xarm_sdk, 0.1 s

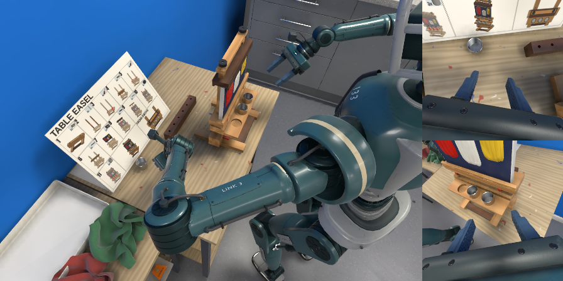R 467 -80 203, 21 70 -68, 96 -28 0, 70. L 439 417 87, 48 10 -87, 19 -98 -1, 54. Base. Camera -62 572 921, 47 -33 -82, -55 -83 1
right.set_servo_cartesian([467.4, -79.8, 203.0, 179.6, -47.1, 74.2])
right.set_gripper_position(543)
left.set_servo_cartesian([438.7, 416.6, 87.4, -179.6, -29.4, 10.6])
left.set_gripper_position(415)
base.move(0.0, 0.0, 0.0)

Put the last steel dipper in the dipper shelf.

right.set_servo_cartesian([467.6, -80.0, 202.9, 179.6, -47.1, 74.2])
left.set_servo_cartesian([463.2, 452.2, 79.7, -179.7, -33.0, 17.0])
left.set_gripper_position(411)
